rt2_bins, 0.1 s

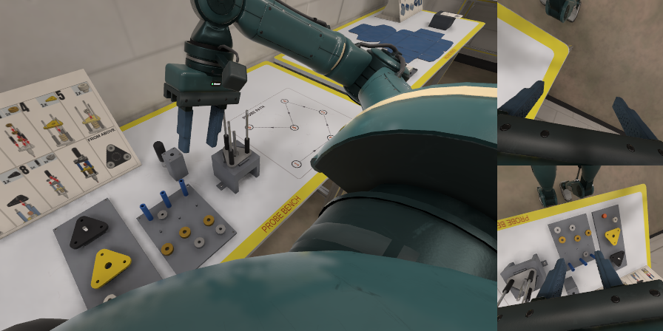R 356 -202 1082, -6 36 -93, 6 93 36, 46. L 278 361 967, 0 0 -100, -29 96 0, 110. Base. Head -45 49. Camera 85 -55 1356, 47 -47 -75, -70 -71 0

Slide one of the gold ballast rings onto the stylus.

0 128 133 128 123 127 131 148 128 128 128 128 128 128 0 128 128 128 128 128
